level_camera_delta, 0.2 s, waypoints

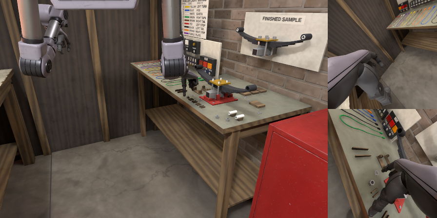R 149 446 1225, 17 98 -12, 58 0 81, 72, tips 15 -12 123, 26 105 124, 5 44 75, -11 40 66, -27 37 59. L -536 210 1207, 0 100 0, 7 0 -100, 38, tips 15 -10 115, 24 -82 117, 5 -43 74, -11 -40 66, -27 -38 59. Base. Camera 1353, 0 41 91, 100 1 0

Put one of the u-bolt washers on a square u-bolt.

R504502507502516502492t500506502i500493501m500499499r500500500l500500500 L500500499500500500499t499500500i500500500m500500500r500500500l500500500 B500500500
